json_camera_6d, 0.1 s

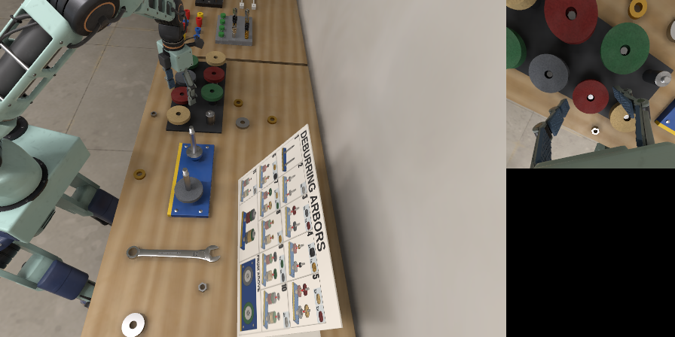R -249 -265 1006, -8 55 83, 72 61 -33, 100. Base. Camera 758, 9 -55 -83
{"arm": {"position": [-0.249, -0.265, 1.006], "rotation": [0.686, -0.571, 0.450, 0.723, 0.606, -0.332], "gripper": 0.100}, "base": [0.000, 0.000, 0.000]}

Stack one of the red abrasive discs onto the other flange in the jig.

{"arm": {"position": [-0.249, -0.266, 1.005], "rotation": [0.686, -0.571, 0.450, 0.723, 0.606, -0.332], "gripper": 0.064}, "base": [0.000, 0.000, 0.000]}
